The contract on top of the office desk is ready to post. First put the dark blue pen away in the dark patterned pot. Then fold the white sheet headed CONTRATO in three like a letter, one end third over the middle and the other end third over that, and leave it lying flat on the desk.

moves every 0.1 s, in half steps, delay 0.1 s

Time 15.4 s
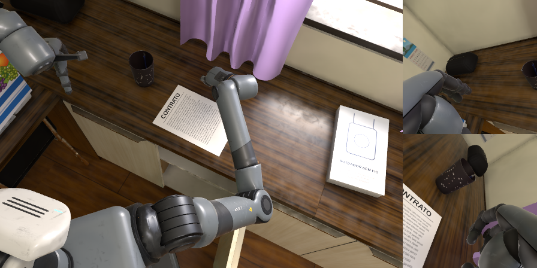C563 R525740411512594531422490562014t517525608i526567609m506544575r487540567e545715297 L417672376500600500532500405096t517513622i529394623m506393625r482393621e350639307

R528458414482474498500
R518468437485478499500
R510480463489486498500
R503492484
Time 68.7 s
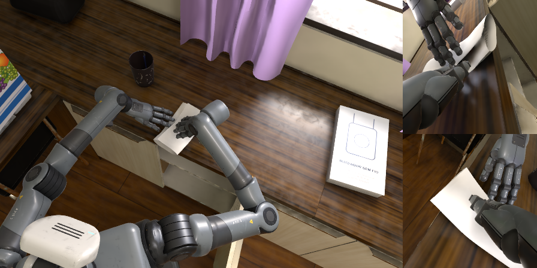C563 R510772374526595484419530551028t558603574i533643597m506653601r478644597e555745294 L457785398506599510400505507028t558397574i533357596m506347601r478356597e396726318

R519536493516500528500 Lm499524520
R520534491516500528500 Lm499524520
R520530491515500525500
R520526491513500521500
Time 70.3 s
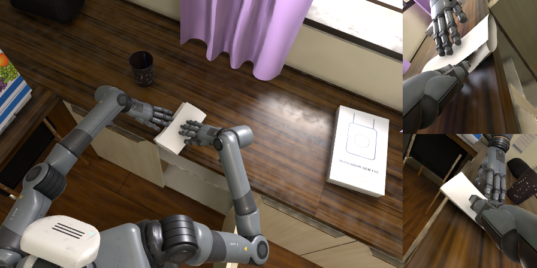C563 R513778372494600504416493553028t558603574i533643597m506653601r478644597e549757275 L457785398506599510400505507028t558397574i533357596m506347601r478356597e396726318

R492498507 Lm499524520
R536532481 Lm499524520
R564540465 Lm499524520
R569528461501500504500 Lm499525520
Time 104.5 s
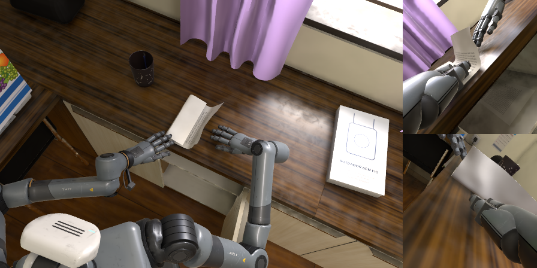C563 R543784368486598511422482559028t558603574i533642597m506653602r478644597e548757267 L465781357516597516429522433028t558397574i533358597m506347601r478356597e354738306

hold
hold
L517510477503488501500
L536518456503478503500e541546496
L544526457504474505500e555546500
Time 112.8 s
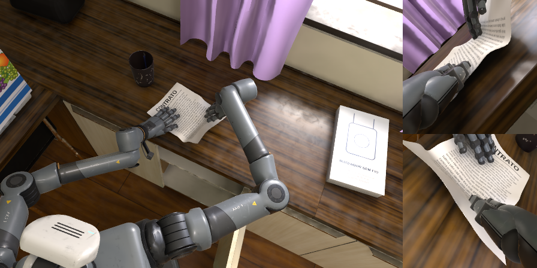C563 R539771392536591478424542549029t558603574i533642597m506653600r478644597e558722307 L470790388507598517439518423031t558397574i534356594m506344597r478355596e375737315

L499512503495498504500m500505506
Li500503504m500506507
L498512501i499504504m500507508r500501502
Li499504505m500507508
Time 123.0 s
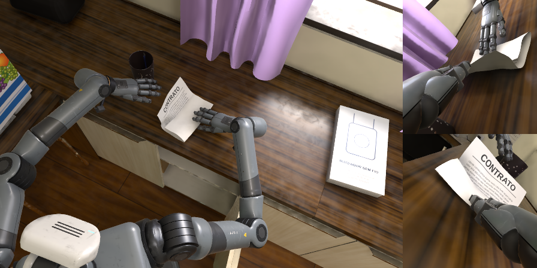C563 R526787390487599510418483555029t558603574i533643596m506653601r478645597e549756287 L446763410506599513405510470028t558397574i533357597m506347602r478356597e379714321

Rm500487512
hold
hold
Rm500487512
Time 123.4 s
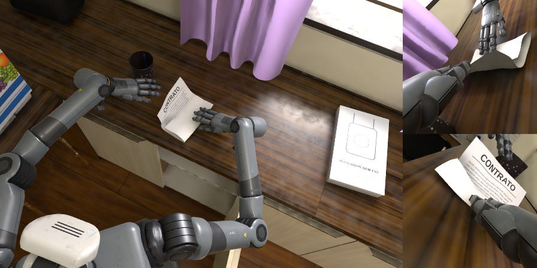C563 R526787390487599510418483555028t558603574i533643596m506653601r478645597e549756287 L446763411507599513405510470028t558397574i533357597m506347602r478356597e379714321

L503502501
hold
Rm500488513 L501502502
hold
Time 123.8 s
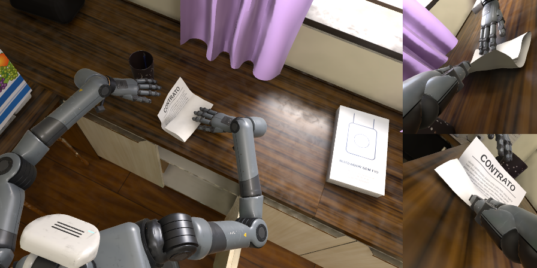C563 R526787390487599510418483555028t558603574i533643596m506653601r478645597e549756287 L446763411506599513405510470028t558397574i533357597m506347602r478356597e379714321

hold
hold
Rm500486513
L501502502
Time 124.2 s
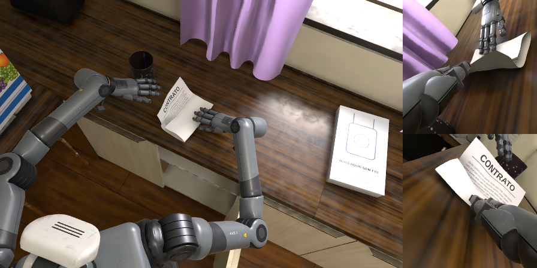C563 R526787390486599510418483555028t558603574i533643596m506653602r478645597e549756287 L446763411506599513405510470028t558397574i533357597m506347602r478356597e379714321

hold
R503512497m500489511 L500502500
R504514486494496494500m500488511 L488516483503500497500e453506493
R504512475494490494500 L476534466506502494500
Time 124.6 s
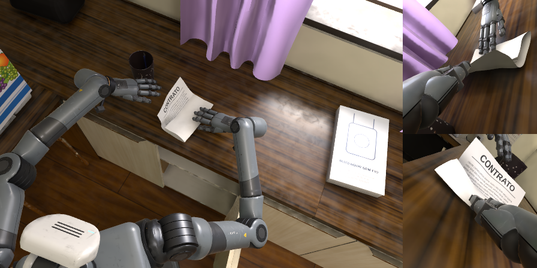C563 R527787389486599510418483555029t558603574i533643596m506653601r478645597e549756287 L445764409507599514405511470028t558397574i533357597m506347602r478356597e375714320

R502510468494486494500m500488511 L481558469505504490500
R502512468494486494500m500488511 L502572487504508488500
R504514480494490496500 L526570495502510489500
L542556492503510490500
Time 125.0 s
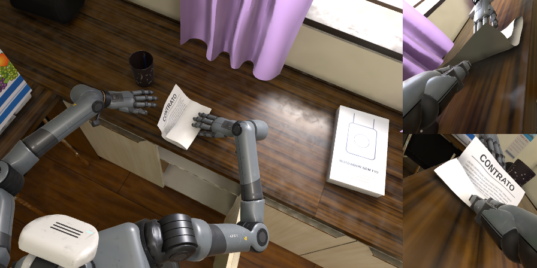C563 R526787384486599509414483548028t558603574i533643596m506653601r478645597e550755284 L444776405515597517405519474028t558397574i533357597m506347602r478356597e368722318

L549524488504508492500
L552494484502508493500
Rm500488512 L553476482501506496500e513490506
L550470481499504498500e509482508
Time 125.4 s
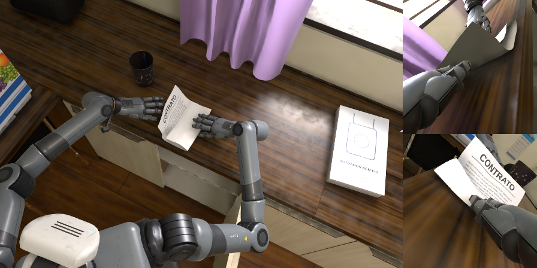C563 R527787384485599509414483548028t558603574i533643596m506653601r478645597e550756284 L456779401522596517405525481028t558397574i533357597m506347602r478356597e374727318

L548474479499504503500e513480508
L550484479498504507500e522480507
L546498480499504509500e526484508
L540510482498502511500
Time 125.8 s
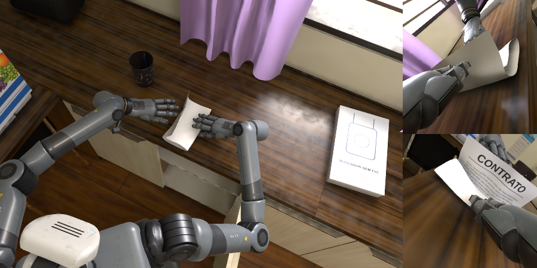C563 R527787384485599509414483548028t558603574i533643596m506653601r478645597e550756284 L467775396518597516404521484028t558397574i533357597m506347602r478356597e379722320

Rm500488512 L529522486496500514500
L516526492498500513500
L509518495
L502506499499500503500
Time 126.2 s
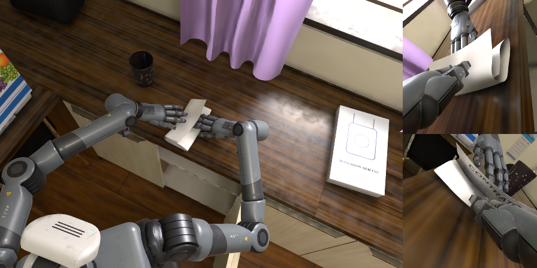C563 R527787384485599509414483548029t558603574i533643596m506653601r478645597e550756284 L471780394510598515402512484028t558397574i533357597m506347602r478356597e384721320

hold
Rm500488512
hold
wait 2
L520512508499502484500
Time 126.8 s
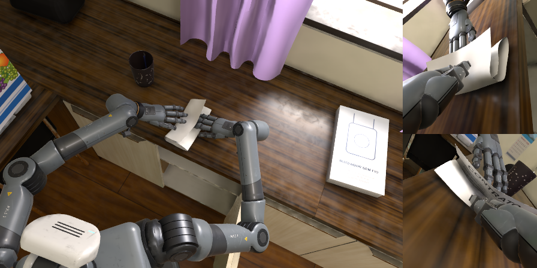C563 R527787384485598509414483548028t558603574i533643596m506653602r478645597e550756284 L470780394510599514402512484028t558397574i533357597m506347602r478356597e384721320

L538524512495502468500e537538491
L543532508492502465500e551536489
L537532504493502468500e553530488
L523528500497500478500e535520492
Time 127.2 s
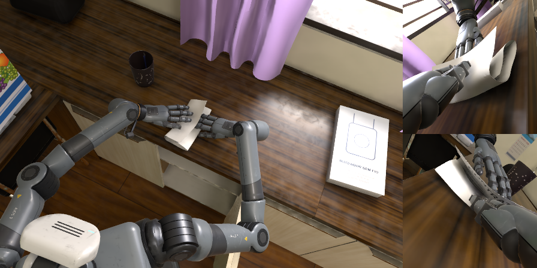C563 R527787384485598509414483548028t558603574i533643596m506653602r478645597e550755284 L479784395531595510407532484028t558397574i533357597m506347602r478356597e391727319

L507518502499500490500e518506496
L494512506e509500497
L482512510e504496499
Rm500488511 L474510511501500504500e497490503
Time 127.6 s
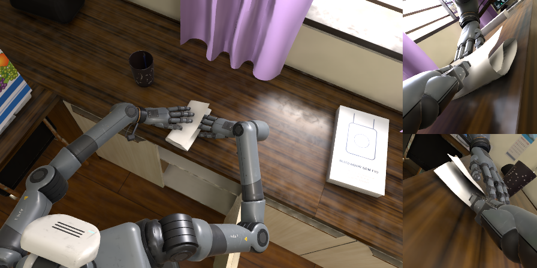C563 R527787384485598509414483548028t558603574i533643596m506653602r478645597e550756284 L479788396538592509409539484028t558397574i533357597m506347602r478356597e397730317

L468508511501500508500e489488504
L462506511501498515500e482484508
L458504512501498523500e477482508
L460500512503500527500e481480507
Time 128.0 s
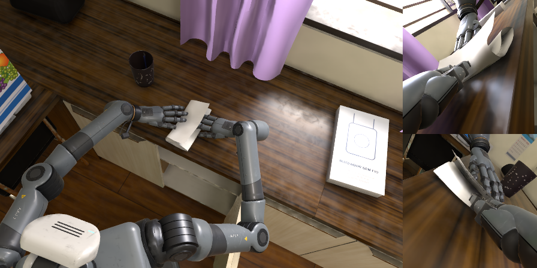C563 R527787384485599509414483548028t558603574i533643596m506653602r478645597e550756284 L472790398530595510406531484028t558397574i533357597m506347602r478356597e395727318

L465500508503498527500
L472502505503498527500
L484506503502498525500
L491508503501498516500i499504505
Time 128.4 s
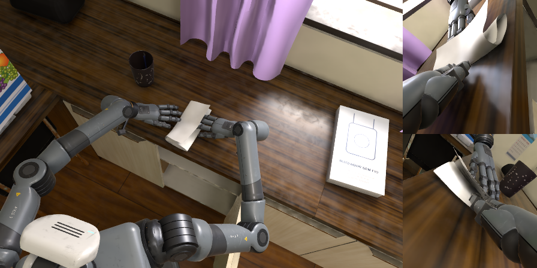C563 R527787384485599509414483548028t558603574i533643596m506653601r478645597e550756284 L465788400510599513402513483032t558397574i534353591m506344597r478356597e391721320

Rm500489511 L494512502i499506507
L497512503498500507500i499507509m500505506
Li499509510
R504512499 Li499510512m500506507
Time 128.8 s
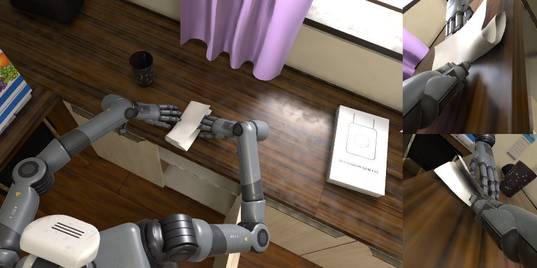C563 R527787384486599509414483547028t558603574i533643596m506653601r478645597e550756284 L464788400509599514402511483032t558397574i534352590m506344597r478356597e390721320

L496514501i499511512m500507508
Li499511513m500507508
Li498512513m500507508
Li498513514m500507508
Li498514514m500508509
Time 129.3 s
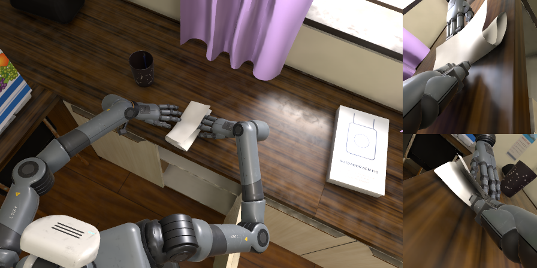C563 R527787384486599509414483547029t558603574i533643596m506653601r478645597e550755284 L465788400510599514402512483030t558397574i534354593m506346599r478356597e390721320

L492514503i498514514
Rm500488512 L492504503i498514514
L490490501i498514514m500507508
L485474499499506509500m500506506
L484462491498514507500i499509508
